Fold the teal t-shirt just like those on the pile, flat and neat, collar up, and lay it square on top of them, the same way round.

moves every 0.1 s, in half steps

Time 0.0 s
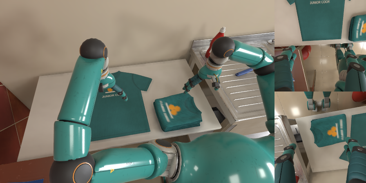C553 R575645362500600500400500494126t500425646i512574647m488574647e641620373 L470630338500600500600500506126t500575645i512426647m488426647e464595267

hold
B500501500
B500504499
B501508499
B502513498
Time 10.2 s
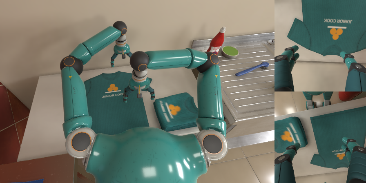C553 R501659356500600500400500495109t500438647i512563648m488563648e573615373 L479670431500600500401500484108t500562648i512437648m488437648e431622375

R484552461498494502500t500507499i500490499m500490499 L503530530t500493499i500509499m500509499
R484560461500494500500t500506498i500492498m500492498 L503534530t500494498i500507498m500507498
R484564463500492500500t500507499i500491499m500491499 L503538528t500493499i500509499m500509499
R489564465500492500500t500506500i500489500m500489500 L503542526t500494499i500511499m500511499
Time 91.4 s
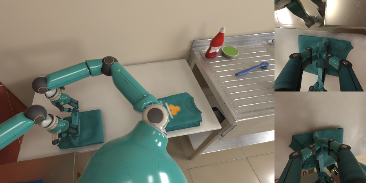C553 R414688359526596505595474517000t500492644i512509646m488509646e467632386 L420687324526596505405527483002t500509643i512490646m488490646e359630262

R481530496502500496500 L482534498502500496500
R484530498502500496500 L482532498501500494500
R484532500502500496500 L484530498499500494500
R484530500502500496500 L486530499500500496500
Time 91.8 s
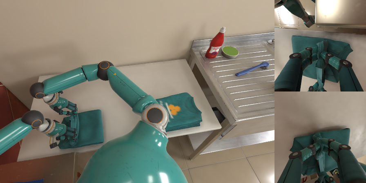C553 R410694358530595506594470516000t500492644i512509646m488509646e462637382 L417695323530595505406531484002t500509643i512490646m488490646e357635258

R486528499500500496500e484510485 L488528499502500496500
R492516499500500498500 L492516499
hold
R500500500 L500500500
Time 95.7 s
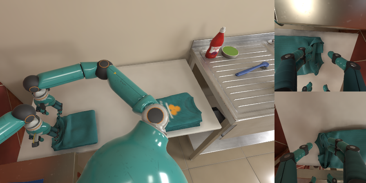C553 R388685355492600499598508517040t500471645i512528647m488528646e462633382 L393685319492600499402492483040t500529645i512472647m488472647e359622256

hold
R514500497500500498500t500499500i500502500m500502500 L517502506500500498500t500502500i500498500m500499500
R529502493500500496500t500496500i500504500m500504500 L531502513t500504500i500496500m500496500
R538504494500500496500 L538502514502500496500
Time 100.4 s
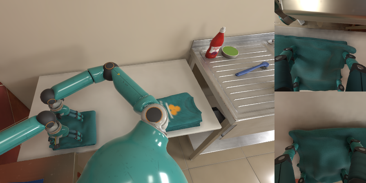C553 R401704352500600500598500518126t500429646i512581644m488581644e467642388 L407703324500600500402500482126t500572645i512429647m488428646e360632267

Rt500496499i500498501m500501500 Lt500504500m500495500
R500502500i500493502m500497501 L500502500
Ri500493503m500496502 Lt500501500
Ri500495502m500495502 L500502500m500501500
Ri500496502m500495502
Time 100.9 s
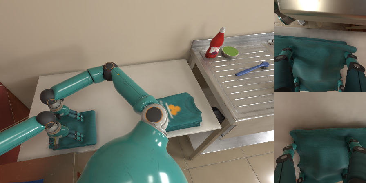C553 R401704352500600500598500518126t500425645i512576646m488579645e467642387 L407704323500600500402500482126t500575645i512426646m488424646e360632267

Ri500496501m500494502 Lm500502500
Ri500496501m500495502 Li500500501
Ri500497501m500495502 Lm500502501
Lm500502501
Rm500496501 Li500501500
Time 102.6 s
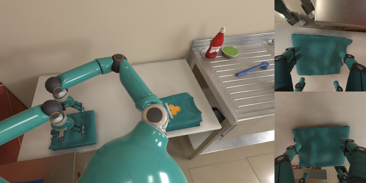C553 R412687355495600500598505518100t500440646i512556647m488557647e477634394 L418687325495600499402495482101t500560645i512442646m488442647e365622274

R550496513499500506500t500506500i500489500m500489500 L547494509499500506500t500494500i500512500m500511500
R548500513498500504500t500506500i500489500m500489500 L547500507499500506500t500495500i500513500m500512500
R546502514498500504500t500506500i500489500m500488500 L545502508499500506500t500494500i500513500m500512500
R543500512499500506500t500508500i500490500m500489500 L543500508499500506500t500493500i500511500m500512500
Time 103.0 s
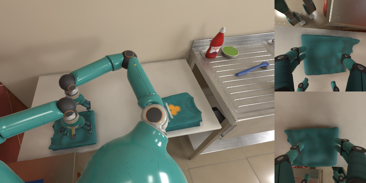C553 R423687358490600499598510518079t500448646i512543647m488544647e489634399 L428686327490599498402490482080t500553645i512457646m488455647e373619285

R541500512499500506500t500509500m500493500 L541498508501500506500t500492500m500512500
R538498514498500504500t500509500i500495500m500495500 L539498506500500504500t500491500i500505500m500505500
R535498513498500502500t500509500i500495500m500495500 L537500504498500504500t500491500i500505500m500505500
R533500511498500502500t500509500i500495500m500495500 L533502505498500504500t500491500i500505500m500505500
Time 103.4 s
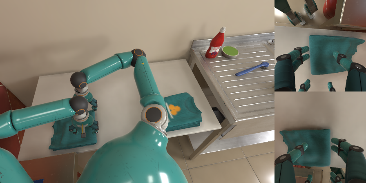C553 R431686361487599498597513518061t500459646i512536647m488537647e500634403 L437686329486599498403486482062t500543645i512464646m488464647e380617293

R531500511498500504500t500511500i500495500m500495500 L529502505t500488500i500505500
R521500506t500505500i500495500m500495500 L519502504500500502500t500490500i500505500m500505500
Rt500505500m500495500 L508500501t500495500i500504500
Rt500503499i500497499 Li500502500
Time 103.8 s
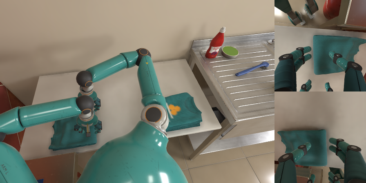C553 R435686362485599497597515518048t500467646i512531647m488531647e506634404 L440686329485599498403485482047t500533646i512469646m488469647e384617297

Ri500498500m500498500 Lt500495499i500505499m500505499
R500502500i500499500 Lt500498500i500501500m500501500
R500506502500500502500t500504499i500497499m500497499 L504506498i500501500
R502512502500498504500t500502501i500499500m500499500 L510514495498498504500m500499500
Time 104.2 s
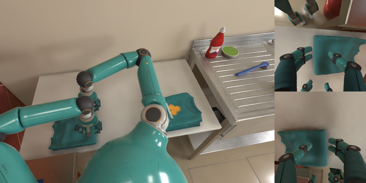C553 R434687362484599498597516518042t500470645i512529646m488529646e506634404 L441687329485599497403484482043t500531645i512471646m488471647e384617297

R504516502498498504500t500502500i500497500m500497500 L514518495499498506500m500501500
R506520501499498506500i500499500m500499500e518502502 L514518495499500506500t500499500i500501500
R504522504499498506500 L513522493499500506500t500497500i500502500m500502500
R504524504499498506500 L513526493499498506500t500498500
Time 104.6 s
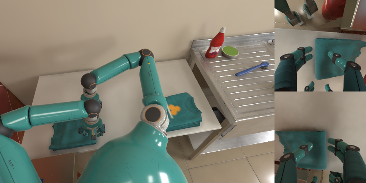C553 R435692363480598496596520520039t500471645i512527646m488527647e510635404 L444692327480598496404479481040t500529645i512472646m488472646e388618301

R504528504499500508500 L510530495499498506500t500497500i500502500m500502500e522504518
R504530502499500508500t500499500 L506532497499498508500t500499500m500501500
R502530500499498506500t500503500i500498500m500497500 L504530498t500497500i500502500m500502500
R500528500498498504500t500501500i500499500m500499500 L502528500500500504500t500501500i500500501m500501500
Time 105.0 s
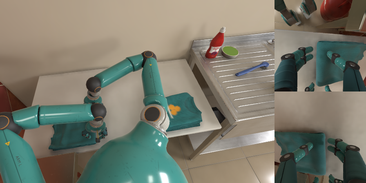C553 R436698363475597495595526520037t500472645i512527646m488526646e514639405 L445699327475597495405474480036t500527645i512474646m488474646e392620305

R498526500t500503500i500498500m500498500 L502526500t500501500m500500501
R500524500500500502500t500499500i500500501m500501500 L502526500500500502500m500499500
R500522500 L500524500
R500518500498500502500i500501500 L500518500
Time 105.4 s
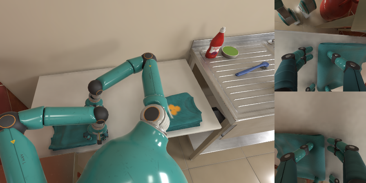C553 R436703363474596495594527520038t500472645i512527647m488527646e514642405 L445704327474596495406473480038t500528645i512473647m488473646e394623307

R500512500 L500510500
hold
R500500500 L498504500498500502500
Li500499500
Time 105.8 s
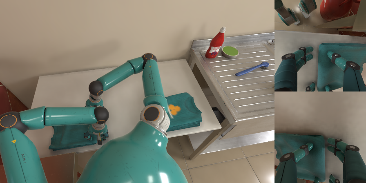C553 R436704363473596494594527520038t500472645i512527646m488527646e515643405 L445705327473596495406473480038t500528645i512474647m488473646e394624307

hold
Rt500501500i500499500m500499500 L498502498500500500500i500500499
R500500500502500496500t500503500i500498500m500498500 L494502501502500496500t500499500i500500501m500501500
R500500498503502492500t500502500 L492500501501500494500t500497500i500503500m500503500
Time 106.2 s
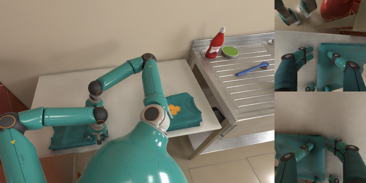C553 R436704363475597495595525520036t500473645i512526646m488526646e514643405 L444705327475597495405475480037t500528645i512474646m488474646e393624307

L492500501i500501500m500501500
R498502498t500505499i500495499m500495499 L494500499t500493498i500505498m500505499
R498502500500500502500t500504500i500496500m500496500 L494500501t500489497i500508498m500508498
R498502500500500504500i500496500m500496500 L496500500500498504500t500496501i500504501m500504501
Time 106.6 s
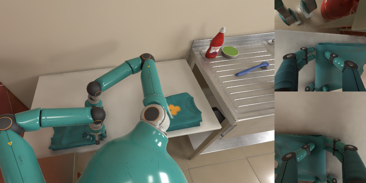C553 R435705363476597496595525520028t500477645i512522646m488522646e512643405 L443705327476597495405475480022t500519644i512480645m488480645e391624306

R498502500498500504500t500503501i500496501m500496501 L498502500499498506500m500502501
R500500500499500506500t500503500i500496500m500496500 L500502500499500506500t500499501i500502501m500502501
R502500500499500506500t500504500i500495500m500495500 L500502500499502506500t500498500i500504500m500504500
R502500500499500506500t500505500i500495500m500495500 L500502500499500506500t500495498i500504499m500503499
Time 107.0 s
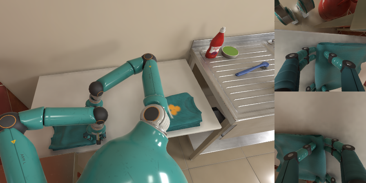C553 R435705362472596495594529519021t500480645i512518647m488518647e515644405 L443705327471596494407470480019t500518645i512482646m488482646e393624307

R500502500499500508500i500495500m500495500 L502502500499500506500t500491497i500507498m500506498
R500502502499500508500t500505500i500495500m500495500 L502500500499500508500t500487495i500509497m500509497
R500502502499500506500t500505500i500495500m500495500
Rt500506500 L500500500500500504500i500506498
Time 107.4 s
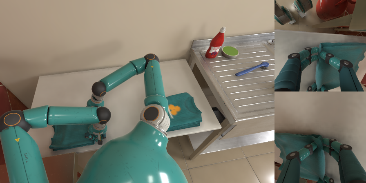C553 R435705363467594494592534519013t500483646i512513647m488513647e518644406 L443705327467594494408466480002t500508641i512489644m488489644e396624309

Rt500503499i500498499m500497499 Lt500495499i500505499m500504499
Rt500509497i500493498m500493498 Lm500504499
Rt500513494i500490496m500489496 Lm500505499
Rt500514494i500489496m500489496 Lt500494498i500505498
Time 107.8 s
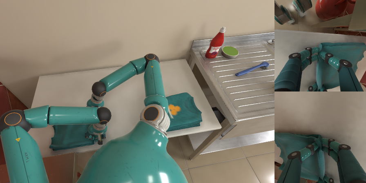C553 R435705363467594494592534519004t500488645i512509646m488509646e518644406 L443705327466594494408465480001t500507642i512490645m488489645e397623309

Lm500506499
Li500506498
Lt500494498m500506498
hold
Lt500493497i500506498m500506498
Li500507498
hold
Lm500507497
Lt500492497
hold
hold
Li500507497
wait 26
R498488500 L498488500498500498500
R498476500 L498476502
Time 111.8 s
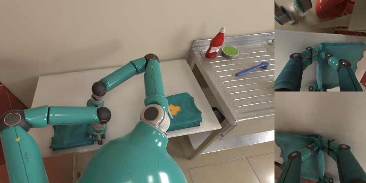C553 R435704363467594494592534519003t500488645i512508646m488508646e518644406 L443704327466594493408466481000t500507643i512491646m488490645e396623309

R498470502500498498500 L498470502500500498500
R498466502 L498466500500500496500
R500462502500500498500 L498462500e490474485
R500460500500500496500 L498458500500500496500e492470483
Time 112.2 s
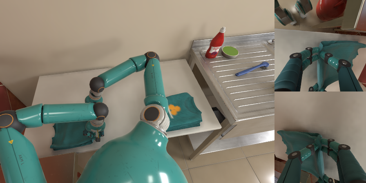C553 R435696363468594493592533520003t500488645i512508646m488508646e518640405 L442696327468595493407468481000t500507643i512491646m488490645e394619306

R500456500500500496500 L498454500502500496500
R498454500502500496500 L498452502502500496500
R498452504501500494500e491470495 L500454502500500496500e495490490
R500454504 L500454502500500496500e490478483
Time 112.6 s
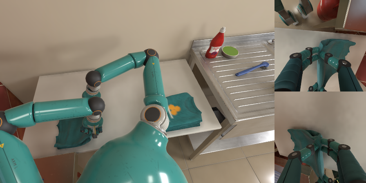C553 R435686363471596494594529520003t500488645i512508646m488508646e516635405 L442686327472596494406471481000t500507643i512491646m488490645e392614302

R500454504502500496500 L500456502502500496500e494470480
R500454502501500494500 L500456504502500496500
R498460502 L500462504500500496500
R498466504500500496500 L498466502500500496500
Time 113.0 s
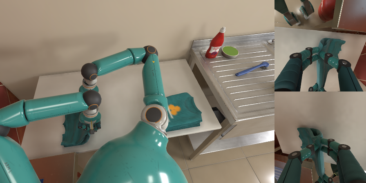C553 R435677364475597494594526520003t500488645i512508646m488508646e514630404 L442677328475597494405474481000t500507643i512491646m488490645e391609299

R500470504 L500470502
R500474500502500498500 L502474502500500498500
R500484500502500498500 L502484502
hold
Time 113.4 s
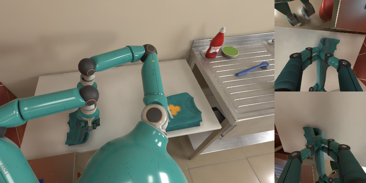C553 R435671364477597495595524520003t500488645i512508646m488508646e513628403 L443671328477597494405476481000t500507643i512491646m488490645e391607297

hold
L500500500
hold
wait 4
R502488502 L502486502502500498500
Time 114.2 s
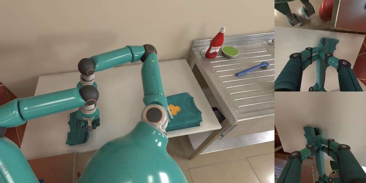C553 R435671364477597495595524520003t500488645i512508646m488508646e513628403 L443671328477597494405476481000t500507643i512491646m488490645e391607297

R504474502500500498500 L506472501
R506466501 L506466501502500498500
R506464501502500498500 L506466503
R508464503 L508464503500500498500
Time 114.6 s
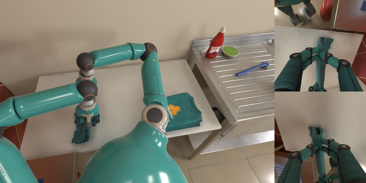C553 R437663365478597496595522520003t500488645i512508646m488508646e513625402 L444663329478598496404478480000t500507643i512491646m488490645e391604296

R510464503500500496500 L510462503500500496500
R513462505500500496500e505478493 L512460503e511478493
R514460503502500496500 L515458505502500498500e513476493
R516458502 L519458506502500496500e514480495
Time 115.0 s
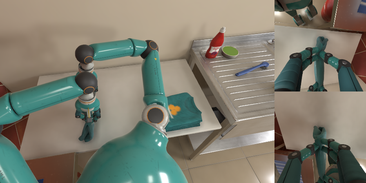C553 R440655365481598496596520520003t500488645i512508646m488508646e514620401 L447654330481598496404481480000t500507643i512491646m488490645e394600294

R515456507502500496500 L519460506502500496500
R517458508 L519458508502500498500
R521458508500500496500 L521458508502500496500
R527458509500502496500 L525458506
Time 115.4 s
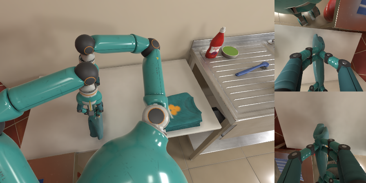C553 R444645367483599496596517520003t500488645i512508646m488508646e515617400 L452645332484599497403484480000t500507643i512491646m488490645e398596294

R531460509502504496500 L527460507502500496500
R533462507502504496500 L529462509502498496500i500508497
R533462509502504496500 L531464511500498496500
R533464511500504496500 L533464511502500496500
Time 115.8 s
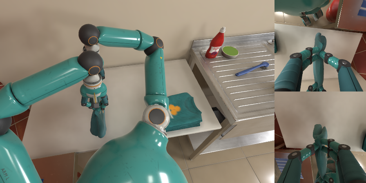C553 R451637369486599498597514517003t500489645i512508646m488508646e519614399 L459637334487599498403487479000t500507643i512491646m488490645e404593296

R533468511500504496500 L535466511502500496500m500508498
R535472509501504494500e523486494 L535470509e536482502
R535474509502504496500 L535474509502500498500m500508497
R535476509500504496500 L535476509502500496500t500491496
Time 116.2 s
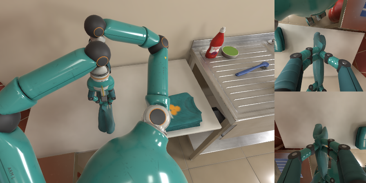C553 R459630371489599498598511514003t500489645i512508646m488508646e524612398 L466630336489599499403489479000t500507643i512491646m488491646e411590297

R535478511 L533478509
R531480511502502496500 L531480511500500498500
R531482511e527486489 L531482511502500498500
R529484509500502498500e537480484 L529486509502500496500i500508497
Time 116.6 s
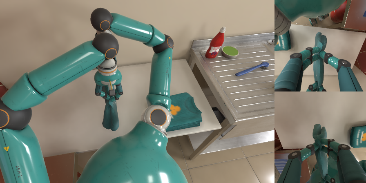C553 R467626374491600499599509513003t500489645i512508646m488508646e529610396 L473626338492600499403492479000t500507643i512491646m488491646e419589298

R527486509500504498500e535484487 L527486507
R517494506e519492492 L517492504
hold
R498500500
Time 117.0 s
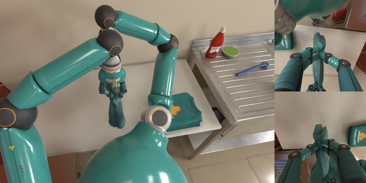C553 R469625375492600499599508512003t500489645i512508646m488508646e534608394 L476624339492600499403492479000t500507643i512491646m488491646e423588299

hold
hold
hold
hold
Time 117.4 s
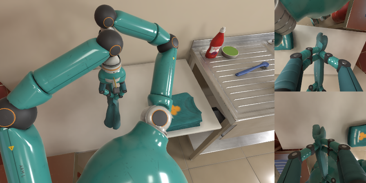C553 R469625375492600499599508512003t500489645i512508646m488508646e533608394 L476624339492600499403492479000t500507643i512491646m488491646e422588299

hold
hold
hold
hold
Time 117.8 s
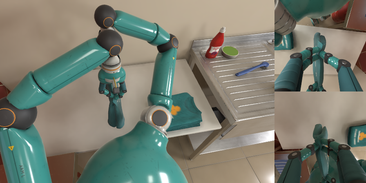C553 R469625375492600499599508512003t500489645i512508646m488508646e533608394 L476624339492600499403492479000t500507643i512491646m488491646e422588299

hold
hold
hold
hold
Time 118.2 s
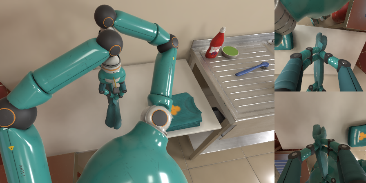C553 R469625375492600499599508512003t500489645i512508646m488508646e533608394 L476624339492600499403492479000t500507643i512491646m488491646e422588299

hold
hold
hold
hold
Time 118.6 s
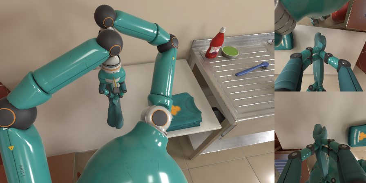C553 R469625375492600499599508512003t500489645i512508646m488508646e533608394 L476624339492600499403492479000t500507643i512491646m488491646e422588299

hold
hold
hold
hold
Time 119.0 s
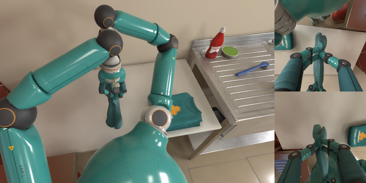C553 R469625375492600499599508512003t500489645i512508646m488508646e533608394 L476624339492600499403492479000t500507643i512491646m488491646e422588299

hold
hold
hold
hold
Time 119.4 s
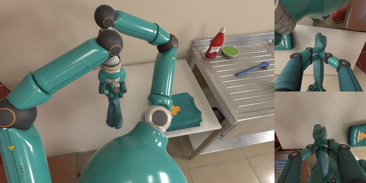C553 R469625375492600499599508512003t500489645i512508646m488508646e533608394 L476624339492600499403492479000t500507643i512491646m488491646e422588299

hold
hold
hold
hold
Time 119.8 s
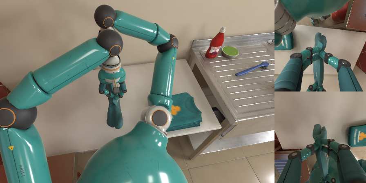C553 R469625375492600499599508512003t500489645i512508646m488508646e533608394 L476624339492600499403492479000t500507643i512491646m488491646e422588299

hold
hold
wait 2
B499498500
B496495500
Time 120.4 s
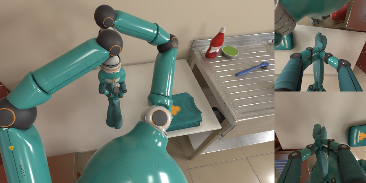C553 R469625375492600499599508512003t500489645i512508646m488508646e534608395 L476624339493600499403493479000t500507643i512491646m488491646e423588299

B493491500
B489486500
B486481500
B483477500
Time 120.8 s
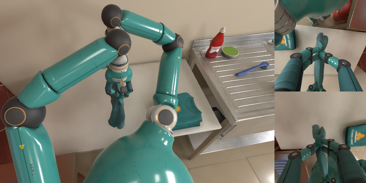C553 R477625376492600499599508512003t500489645i512508646m488508646e541608396 L484624340493600499403493479000t500507643i512491646m488491646e430588300

B480474500
B478471500
B476468500
B474466500
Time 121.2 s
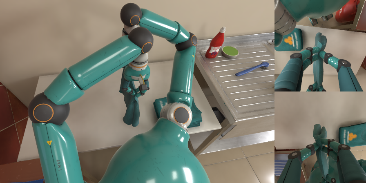C553 R492625378492600499599508512003t500489645i512508646m488508646e557608398 L500624342493600499403493479000t500507643i512491646m488491646e446588302

B473465500
B473464500
B473464500
B473464500
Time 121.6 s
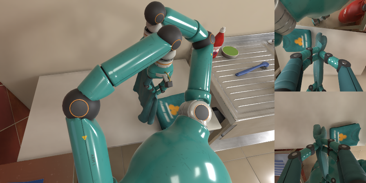C553 R513625381492600499599508512003t500489645i512508646m488508646e577608401 L520624345492600499403492479000t500507643i512491646m488491646e466588305

B473464500
B474466500
B476469500
B478471500
